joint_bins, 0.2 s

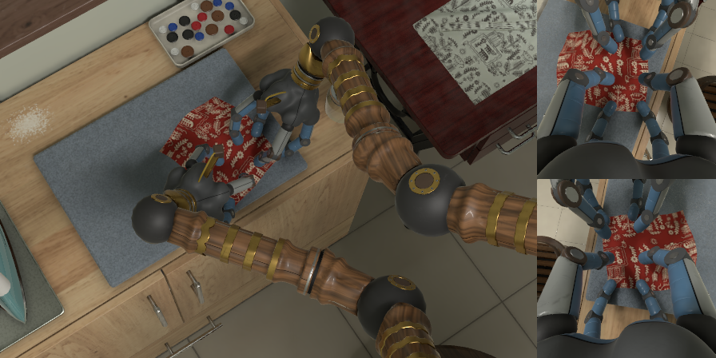R joints -39 64 99 53 -40 -88 9, 762 57 55, -10 61 -79, 78 -44 -44, 63, tips 0 -42 179, 42 0 179, 1 40 178, -41 -2 178. L joints -40 39 80 83 -1 -101 32, 733 162 55, 22 -58 -79, -47 -77 44, 64, tips 0 42 179, 42 0 179, 1 -41 178, -41 1 178. Torso joints 474. Camera 227 424 1713, 26 -19 -94, -55 -84 2

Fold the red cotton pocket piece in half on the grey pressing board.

127 129 127 130 128 126 128 86 128 128 128 128 128 128 128 128 128 127 128 128 128 128 127 129 128 127 129 85 128 128 128 128 128 128 128 128 128 128 128 128 128
